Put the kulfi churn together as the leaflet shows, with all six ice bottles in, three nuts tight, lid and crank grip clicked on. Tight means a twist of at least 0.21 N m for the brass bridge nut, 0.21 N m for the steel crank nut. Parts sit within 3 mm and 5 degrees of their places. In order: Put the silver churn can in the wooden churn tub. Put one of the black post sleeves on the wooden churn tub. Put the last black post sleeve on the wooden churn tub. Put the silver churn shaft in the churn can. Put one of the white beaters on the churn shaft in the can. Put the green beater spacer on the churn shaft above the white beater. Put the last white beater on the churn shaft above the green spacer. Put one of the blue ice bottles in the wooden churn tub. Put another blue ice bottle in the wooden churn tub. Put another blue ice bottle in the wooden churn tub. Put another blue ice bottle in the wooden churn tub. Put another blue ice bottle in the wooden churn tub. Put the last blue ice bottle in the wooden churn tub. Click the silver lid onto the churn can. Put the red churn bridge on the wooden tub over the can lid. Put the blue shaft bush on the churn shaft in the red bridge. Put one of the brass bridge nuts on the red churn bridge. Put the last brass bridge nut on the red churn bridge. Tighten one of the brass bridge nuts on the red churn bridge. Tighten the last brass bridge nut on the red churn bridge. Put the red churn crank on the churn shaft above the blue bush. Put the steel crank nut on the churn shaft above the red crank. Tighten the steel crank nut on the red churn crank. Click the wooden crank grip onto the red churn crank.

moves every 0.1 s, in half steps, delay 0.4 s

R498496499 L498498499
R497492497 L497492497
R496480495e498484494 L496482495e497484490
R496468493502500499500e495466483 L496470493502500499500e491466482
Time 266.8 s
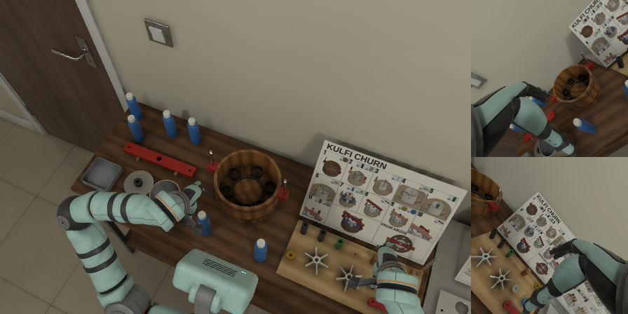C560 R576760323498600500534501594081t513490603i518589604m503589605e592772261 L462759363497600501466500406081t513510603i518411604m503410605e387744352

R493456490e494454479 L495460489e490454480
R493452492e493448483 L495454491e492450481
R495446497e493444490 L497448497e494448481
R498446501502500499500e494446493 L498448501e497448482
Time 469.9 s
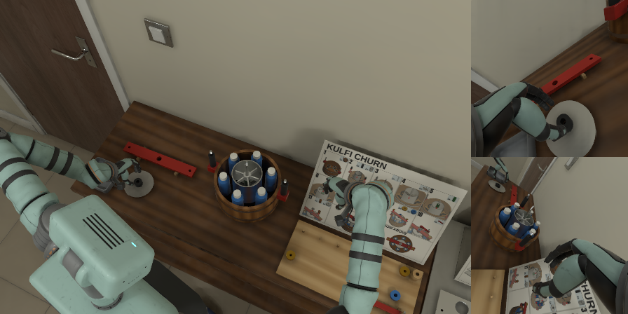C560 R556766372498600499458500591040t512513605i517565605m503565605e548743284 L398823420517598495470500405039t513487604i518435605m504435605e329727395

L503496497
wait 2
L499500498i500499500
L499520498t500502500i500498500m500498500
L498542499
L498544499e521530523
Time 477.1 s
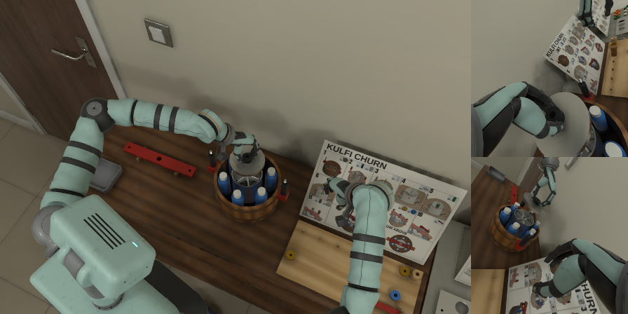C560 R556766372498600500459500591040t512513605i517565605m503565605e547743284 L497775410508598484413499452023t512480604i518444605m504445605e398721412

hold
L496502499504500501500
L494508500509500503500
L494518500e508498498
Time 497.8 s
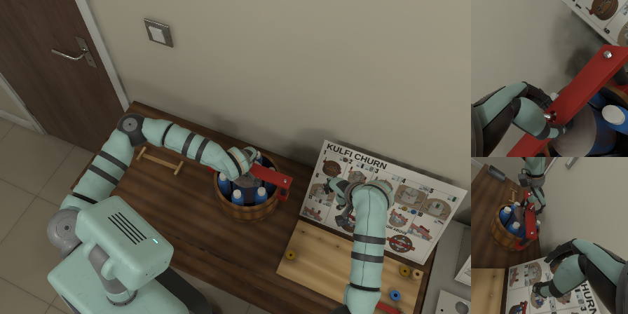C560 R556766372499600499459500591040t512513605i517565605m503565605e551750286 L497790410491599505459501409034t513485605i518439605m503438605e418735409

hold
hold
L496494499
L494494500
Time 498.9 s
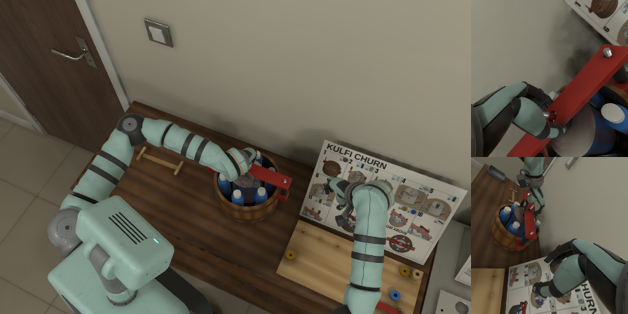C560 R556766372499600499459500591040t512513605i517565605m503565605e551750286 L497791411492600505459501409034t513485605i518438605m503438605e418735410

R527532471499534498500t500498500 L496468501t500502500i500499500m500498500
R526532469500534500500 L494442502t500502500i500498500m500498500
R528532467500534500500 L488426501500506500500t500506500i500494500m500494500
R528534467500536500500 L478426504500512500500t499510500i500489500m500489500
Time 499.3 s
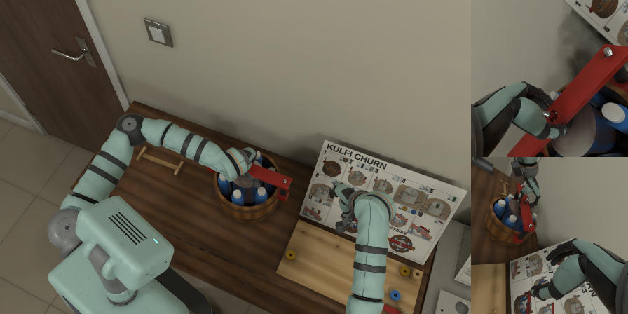C560 R560770367499600499472500596052t513507605i517572605m503571605e551751280 L496791411492600505459501409038t514487605i518437606m503436606e417735410

R526534467500534500500 L460448512500522500500i500489500m500489500
R526534467500534500500 L442470517498532499500
R528534469499534498500 L429480521498536499500
R528532469499534498500 L421482523498536501500m501499500
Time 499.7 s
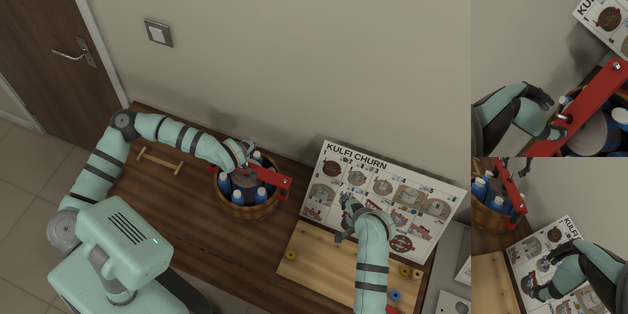C560 R567778360499600500499500600054t513506605i517573605m503572605e552753269 L495779411492600505456501410046t513491605i518433605m503432606e415730409

R530530466500536500500 L420486526498536501500
R530528466500536500500 L420492526496536499500
R531530470500534500500 L423492523496536499500
R533532471500534500500 L426490524498536501500
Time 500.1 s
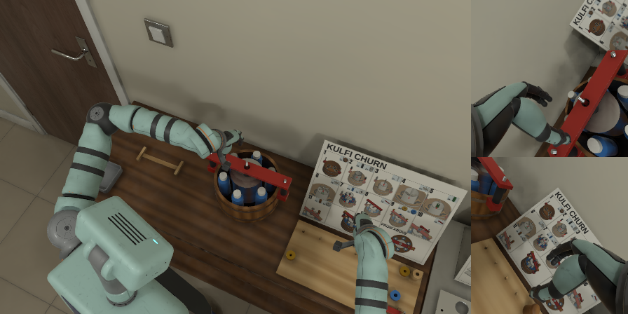C560 R574787353499600500525500597054t513506605i517573605m503572605e551753260 L482772415494600506436501423062t512498605i518424606m503423606e399729415

R533530470499536498500 L426490524498538501500
R530530468499536498500 L424490525496538501500
R530530466499534498500 L422490527496536499500
R532532466500534500500 L422492527496536499500
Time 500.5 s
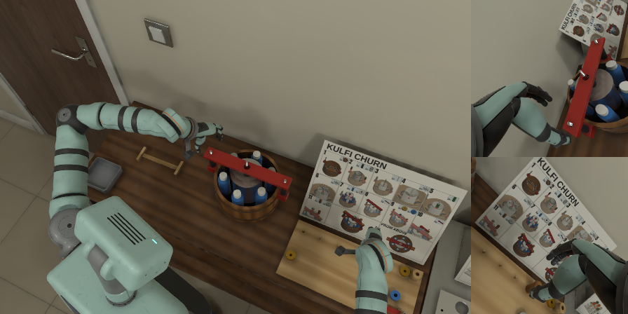C560 R582794346498600501550500587054t513506605i517573605m503572605e550753254 L466770420497600506417501444062t512498605i518423605m504423606e376734417

R532530466500536500500 L420492526496536501500
R532532466499536498500 L419490524498536501500
R530532466499534498500 L427492520498532499500
R528532469500534500500 L439492514498528499500
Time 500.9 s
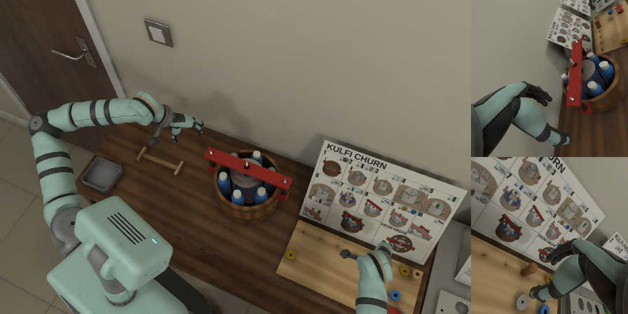C560 R589802339499600501572500570054t513506605i517573605m503572605e549753251 L450768426499600505405500469062t512498605i518423605m504423606e357736413

R532532468500536500500 L455492511498520501500
R535532465498536499500 L471494507498512501500
R532532468499534498500 L485496500498506501500
R529532471500532500500
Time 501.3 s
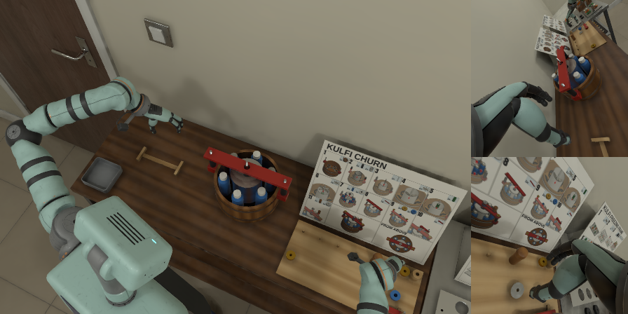C560 R596810331499600501588500548054t513506605i517573605m503572605e549755250 L433767431501600504400501494062t512498605i518423605m504423606e343735406

R524526474500528500500
R517520480499522498500
R513512486499514498500
R505508490500508500500
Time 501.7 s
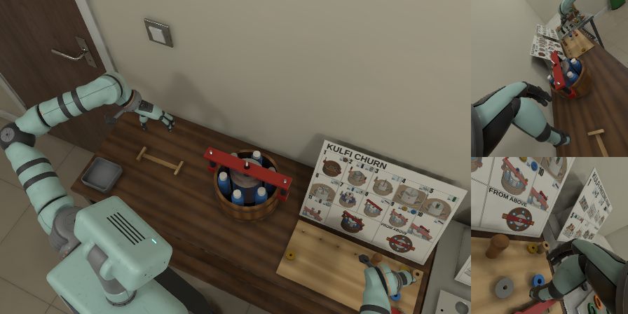C560 R605818323499600501598501520054t513506605i517573605m503572605e549760252 L428766432501600503400501503062t512498605i518423605m504423606e340734403

R500502494500504500500
R499498498
hold
hold
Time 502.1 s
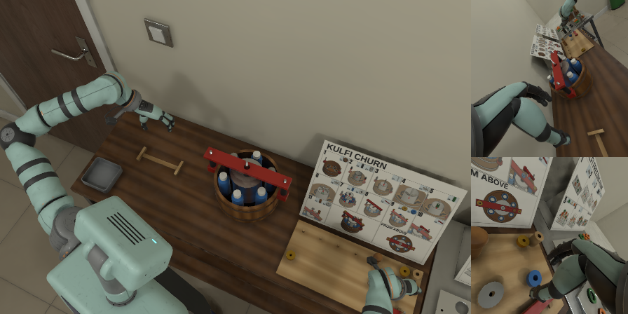C560 R608822320499600501600501508054t513506605i517573605m503572605e549762253 L428766432501600503400501502062t512498605i518423605m504423606e340734403

hold
hold
L498498499
R498494501
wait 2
L499498498
hold
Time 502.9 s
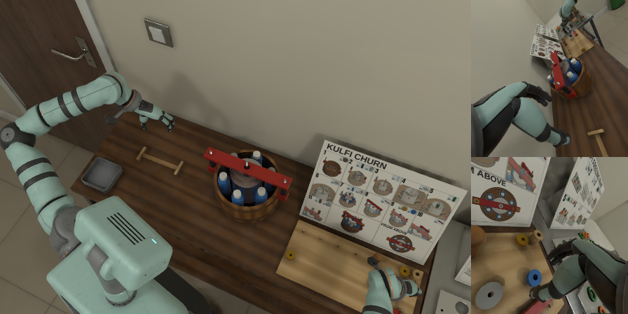C560 R608823320499600501600501507054t513506605i517573605m503572605e549762254 L428766432501600503400501503062t512498605i518423605m504423606e340734403

R497508497t500504500i500495500m500496500
R495526497
R497536497t500504500
R497534497
R497522497t500508500i500495500m500497500
R498508499t500501500i500499500m500499500
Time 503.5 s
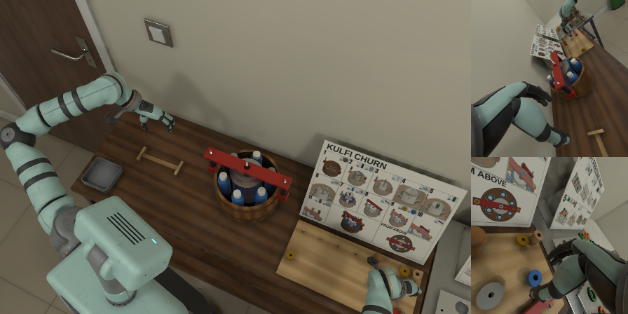C560 R608823320499600501600501507053t513506605i517572605m503571605e549763254 L429766432501600503400501502062t512498605i518423605m504423606e340734403

Rt500507499i500495499m500497499
Rt500498500i500502500m500501500
hold
Rt500503500i500496500m500496500
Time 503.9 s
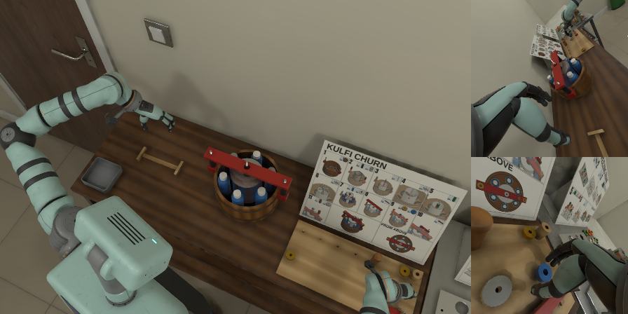C560 R608831320499600501600501507044t513511605i517567605m503568605e549766254 L429766432501600503400501502062t512498605i518423605m504423606e340734403

Ri500495500m500495500
Rt500505500
Rt500505500i500495500m500496500
Ri500495500m500496500
Rt499504500i500495500m500496500
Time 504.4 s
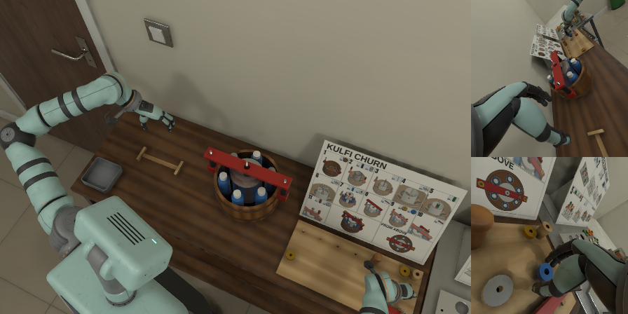C560 R608831320499600501600501507038t513514605i517564605m503565605e549767255 L429766432501600503400501502062t512498605i518423605m504423606e340734403

Rt499502500i500498500m500496500
Rt500499500i500501500m500496500
Rm500495500
Rt500506499i500496499m501500500
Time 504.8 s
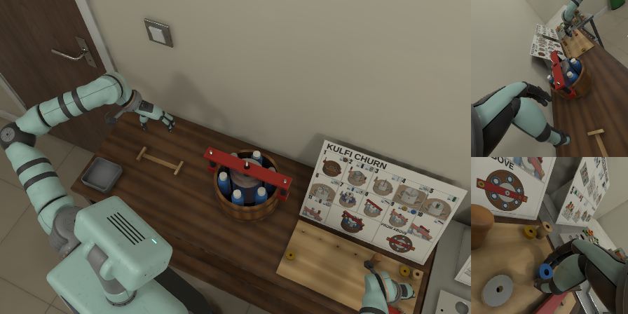C560 R608831320499600501600501507027t513519605i517558605m503560605e549767255 L429766432501600503400501502062t512498605i518423605m504423606e340734403

Rt500511498i500493499
Rt500508498i500496499m500501499
Rt500507498i500496499m500499499
R499486498t501508499i500495499m500497499
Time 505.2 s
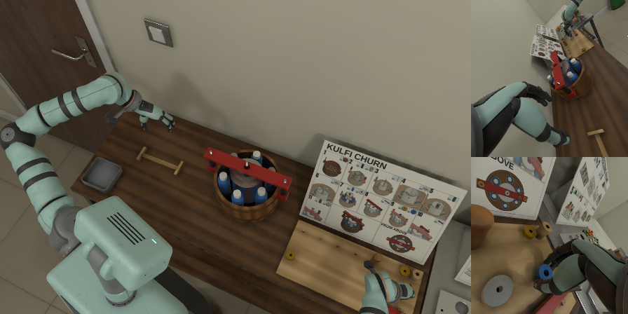C560 R608831320499600501600501507026t513518605i517558605m503556605e549766255 L429766432501600503400501502062t512498605i518423605m504423606e340734403

R497468497500498500500t501508499i500494499
R483450507500490500500
R461440524500482500500t501508498
R442440542500476500500t501509498i499494498
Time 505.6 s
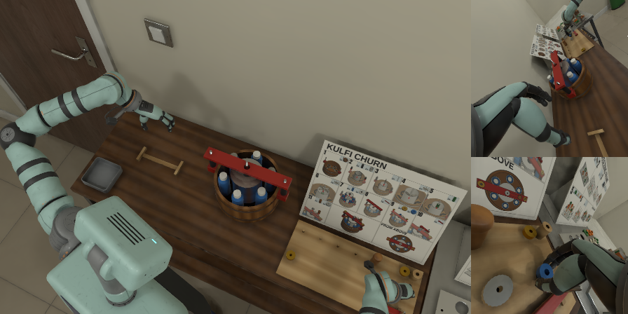C560 R608831320499600501600501507025t512521604i518558605m504558605e549767255 L429766432501600503400501502062t512498605i518423605m504423606e340734403

R429450556500474500500t501510497i499493498m500497499
R425456564500474500500t501511497m500496499
R424460566501474502500e507494529
R424460566501474502500i500492498e508494533
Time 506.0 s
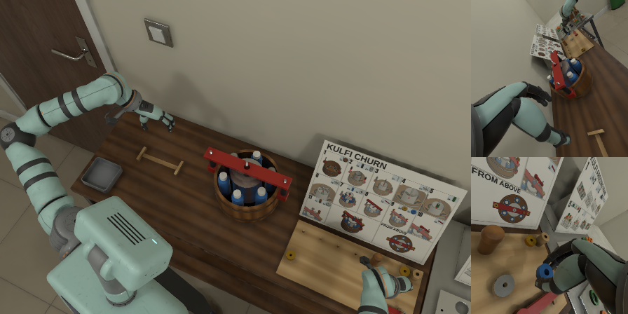C560 R602820324500600501599500517024t512521605i518557605m504558605e549762252 L429766432501600503400501502062t512498605i518423605m504423606e340734403

R423460564501474502500
R423458562500474500500
R422456561500474500500 L498496499
R421460559501474502500
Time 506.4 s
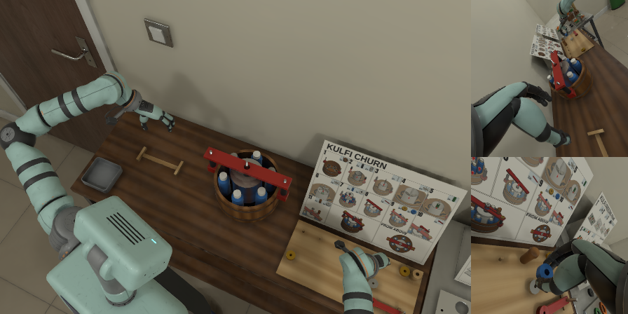C560 R586811338500600501593500536024t513521604i518557605m504558605e550759255 L429766432501600503400501502062t512498605i518423605m504423606e340734403

R420460561501474502500
R419462564501474502500
R418464562500474500500
R418460562500474500500
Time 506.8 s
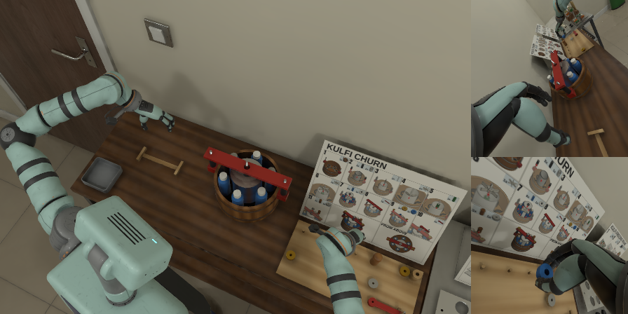C560 R569803352500600501584500554024t513521604i518557605m504558605e551759263 L428766432501600503400501502062t512498605i518423605m504423606e340734403

R420452561501476502500
R422452561501474502500
R424458560502474499500
R425460558502474499500
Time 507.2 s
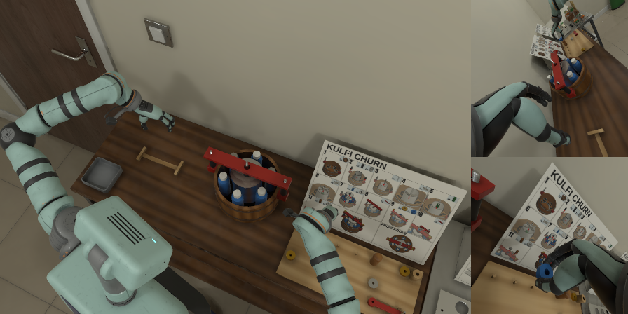C560 R551795367499600500572500570024t513521604i518557605m504558605e552759276 L428766432501600503400501502062t512498605i518423605m504423606e340734403

R425456558501474502500
R425454558501474502500
R424456560502474499500t502510498
R423458562502474499500
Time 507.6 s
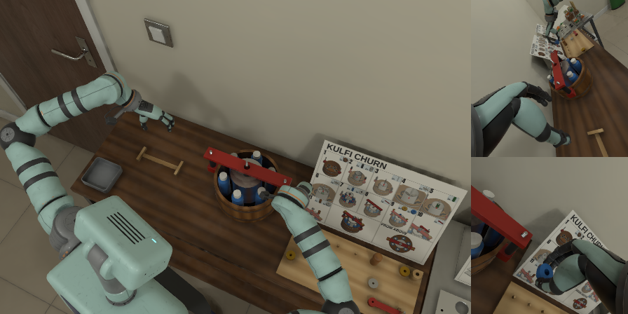C560 R534785381499600500557500582023t513521604i518557605m504558605e549756292 L428766432501600503400501502062t512498605i518423605m504423606e340734403

R421458565502474501500
R423462562502474501500
R425468558502474499500
R439486541502476499500
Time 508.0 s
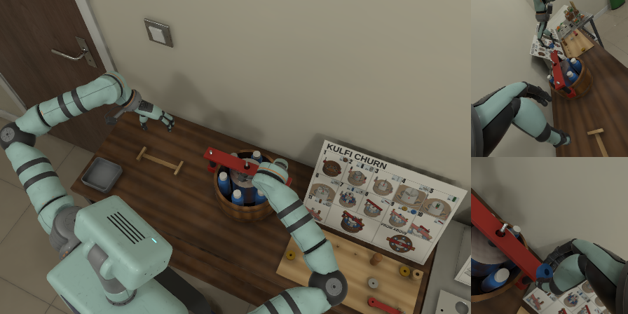C560 R515775397499600499537501593024t513521604i518557605m504557605e541751312 L428766432501600503400501502062t512498605i518423605m504423606e340734403

R464514521502480501500
R485522506502488501500
R497510497
R501500496
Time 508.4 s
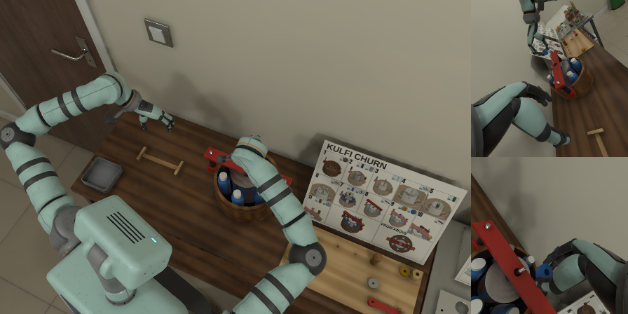C560 R500769409499600499520501598024t513521604i518557605m504557605e532748324 L428767432501600503400501502062t512498605i518423605m504423606e340734403

hold
hold
hold
hold
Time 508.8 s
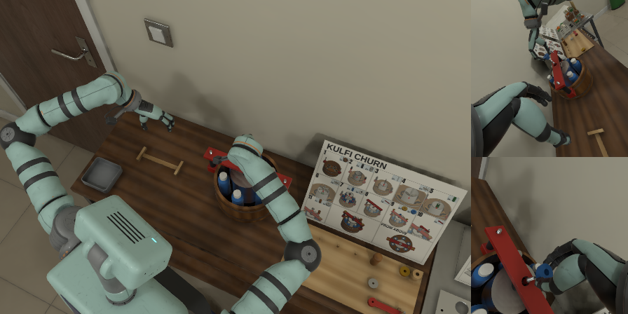C560 R496773411499600500513501599024t513521604i518557605m504557605e529751326 L428766432501600503400501503062t512498605i518423605m504423606e340734403

R503498495
hold
hold
hold
R499508496
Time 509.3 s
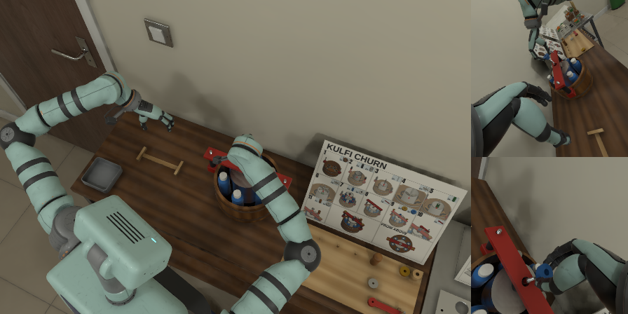C560 R496773411499600500513501599024t513521604i518557605m504557605e529751326 L428767432501600503400501502062t512498605i518423605m504423606e340734403

R499520496502498499500
R500524494
R502524491502500499500
R502520491
R503514495
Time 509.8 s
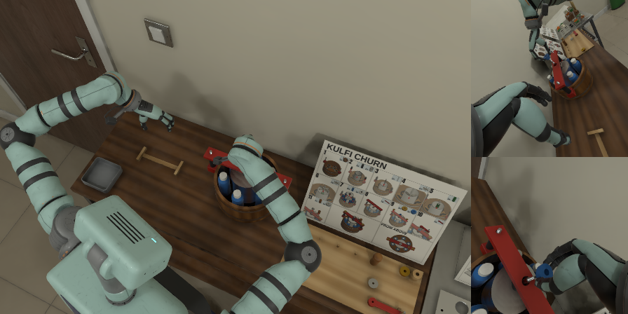C560 R496774411499600500513500599024t513521604i518557605m504557605e530752326 L428766432501600503400501502062t512498605i518423605m504423606e340734403

R501508496
hold
hold
hold
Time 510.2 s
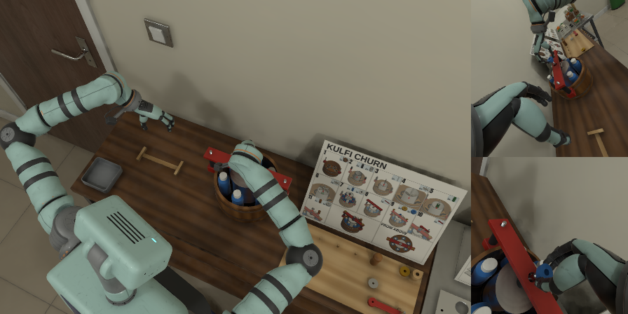C560 R497780410499600501512499599024t513521604i518557605m504557605e531756325 L428767432501600503400501502062t512498605i518423605m504423606e340734403

R499498498
R498504499t500511498
R498508499
R498508499
R499506496
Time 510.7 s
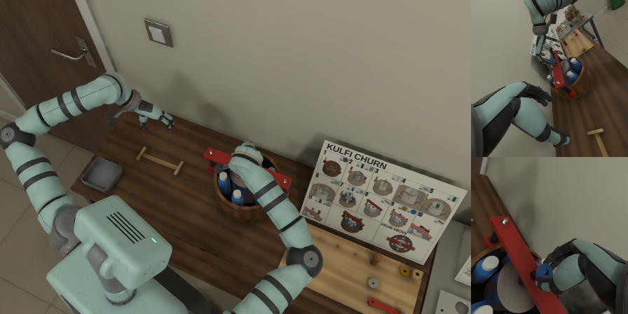C560 R497781410499600501512499599024t513521604i518557605m504557605e531757324 L428767432501600503400501502062t512498605i518423605m504423606e340734403

R501506496
R501506496
R499508496e496516501
R499508496
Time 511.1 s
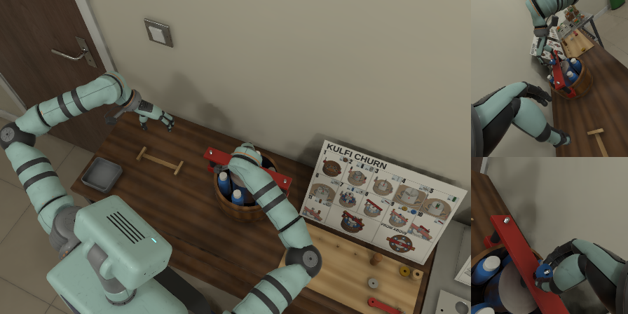C560 R496783410499600501512499599024t513521605i518557605m504557605e531758325 L428767432501600503400501502062t512498605i518423605m504423606e340734403

R499506498
R499506496
R499506496
R499504496
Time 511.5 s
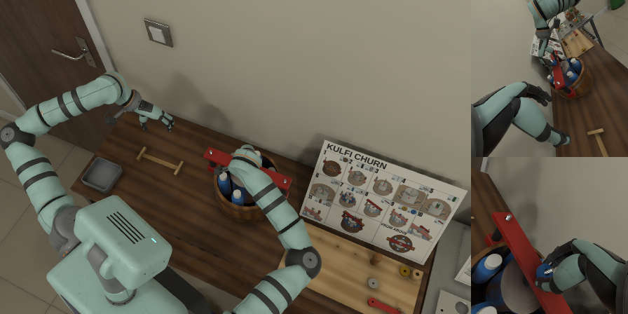C560 R496785410499600501512499599023t513521605i518557605m504557605e531760324 L428766432501600503400501502062t512498605i518423605m504423606e340734403

hold
R501496498
hold
hold
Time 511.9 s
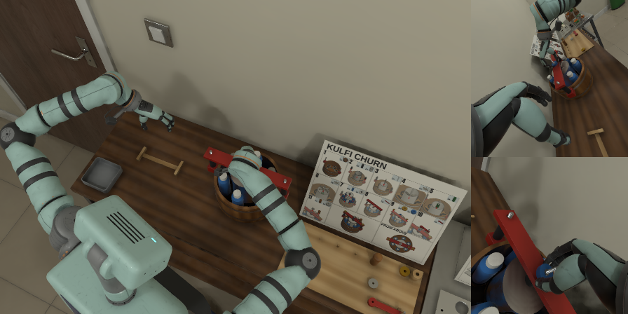C560 R496787410499600501512499599023t512521605i518557605m504557605e530762324 L428767432501600503400501502062t512498605i518423605m504423606e340734403

hold
hold
hold
Rt501505499i500496499m500498499
Rt500501500i500499500m500499500
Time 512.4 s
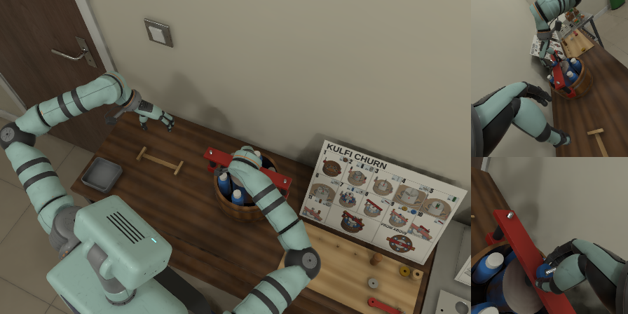C560 R496787410499600501512499599024t512521605i518557605m504558605e530762324 L428766432501600503400501502062t512498605i518423605m504423606e340734403

Rt500499500i500501500m500501500
Rt500499500i500502500m500502500
Rt500498500i500503500m500503500
Rt500497500i500503500m500503500
Rt500492500i500508500m500508500
Rt500487500i500513500m500513500
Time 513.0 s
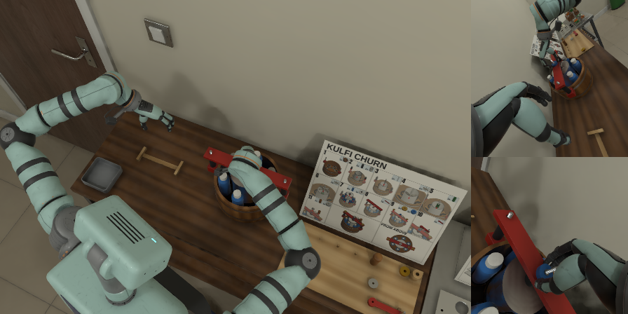C560 R496787410499600501512499599027t512519605i518558605m503559605e530762324 L428767432501600503400501502062t512498605i518423605m504423606e340734403

Rt500490500i499510500m500510500
hold
hold
Ri500501500
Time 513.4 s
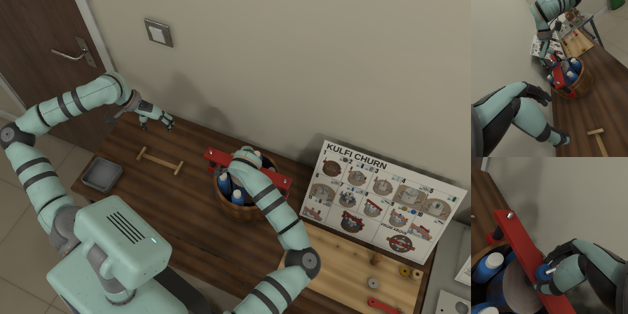C560 R496787410499600501512499599037t512514605i518564605m503564605e530762324 L428766432501600503400501502062t512498605i518423605m504423606e340734403

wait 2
R499482496
R499454498
R508442485500502500500
R520446463500506500500
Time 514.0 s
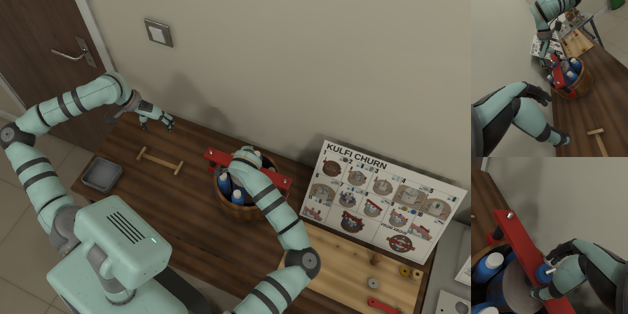C560 R496787410499600501512499599053t512506605i518572605m503572605e530762324 L428767432501600503400501502062t512498605i518423605m504423606e340734403

R534468440500512500500
R546500424500514500500
R552522414500514500500
R553534409498514501500
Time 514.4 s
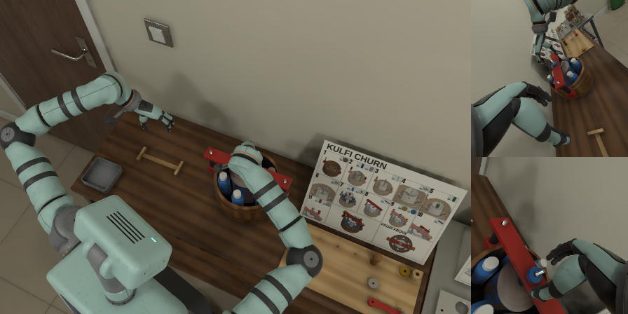C560 R497779408499600501514499599054t512506605i518572605m503572605e531757324 L428767432501600503400501502062t512498605i518423605m504423606e340734403

R551540410498514501500
R549542412498512501500
R550542414498512501500e527524409
R547542413498512501500e521522408
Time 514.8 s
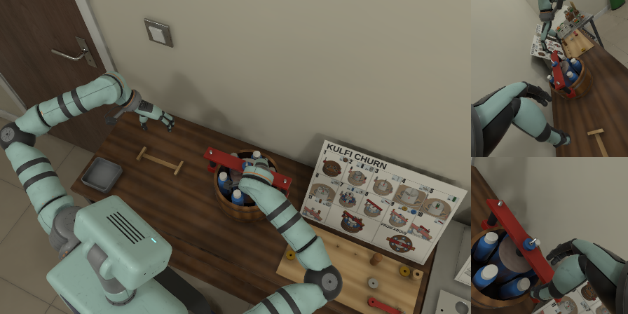C560 R507780392499600502524498597054t512506605i518572605m503572605e541756311 L428766432501600503400501503062t512498605i518423605m504423606e340734403

R548546415498512501500e514518406
R550556421496514501500
R544568431496514501500
R534582444498514501500
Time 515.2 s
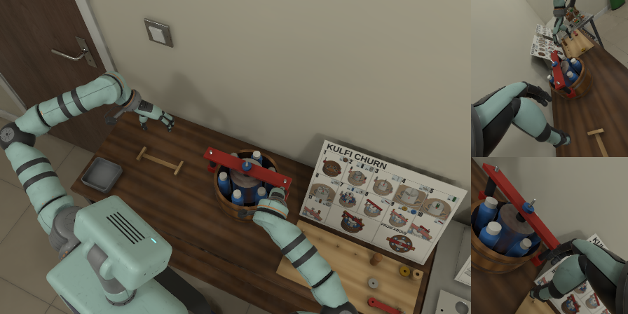C560 R518789373499600502533498594054t512506605i518572605m503572605e549760291 L428766432501600503400501502062t512498605i518423605m504423606e340734403

R524590462500514500500
R514592475500512500500
R506580486500510500500
R502560491499508498500
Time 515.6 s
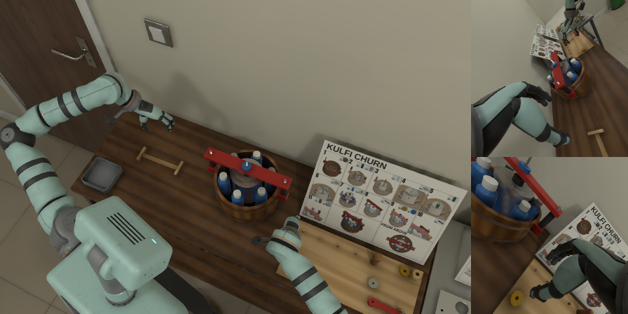C560 R528803357499600501542500591054t512506605i518572605m503572605e551764270 L428766432501600503400501502062t512498605i518423605m504423606e340734403

R500534494
R497512497500502500500
hold
hold
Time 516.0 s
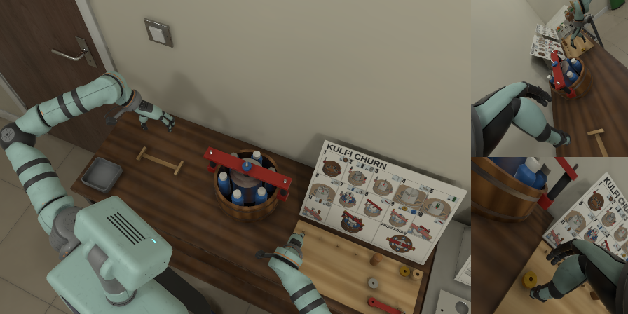C560 R531822353498600501550500587054t512506605i518572605m503572605e549774263 L428766432501600503400501502062t512498605i518423605m504423606e340734403

hold
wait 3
R500496500
hold
hold
